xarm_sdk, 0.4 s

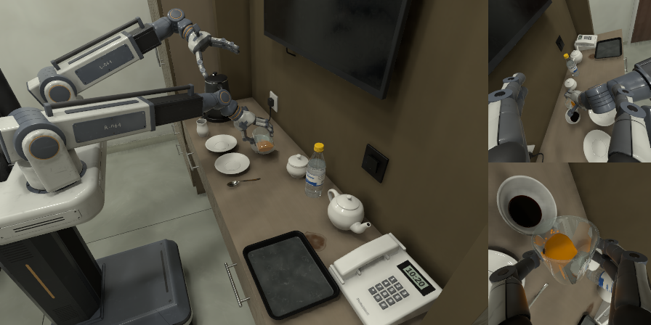R 739 22 118, 64 -15 -75, 66 -38 65, 69, tips 0 -47 145, 12 40 147, -12 38 147. L 607 99 427, 43 -77 -47, -87 -23 -43, 126, tips 0 75 145, 12 -74 147, -12 -74 147. Camera 344 -933 760, 25 76 -60, 94 -34 -4
right.set_servo_cartesian([739.1, 22.2, 117.9, 139.2, -8.2, 67.4])
right.set_gripper_position(462)
right.move_thumb(0.0, -46.8, 145.5)
right.move_index(11.5, 39.9, 146.7)
right.move_middle(-11.5, 38.0, 146.6)
left.set_servo_cartesian([607.2, 98.9, 427.1, -137.6, -50.8, -110.6])
left.set_gripper_position(850)
left.move_thumb(0.0, 75.2, 145.4)
left.move_index(11.5, -74.1, 146.5)
left.move_middle(-11.5, -74.1, 146.5)

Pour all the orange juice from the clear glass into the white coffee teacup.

right.set_servo_cartesian([741.8, 27.3, 119.5, 136.6, 0.8, 69.4])
right.set_gripper_position(360)
right.move_thumb(0.0, -23.5, 142.7)
right.move_index(11.5, 21.1, 143.7)
right.move_middle(-11.5, 19.9, 143.6)
left.set_servo_cartesian([607.1, 98.9, 427.1, -137.5, -50.8, -110.7])
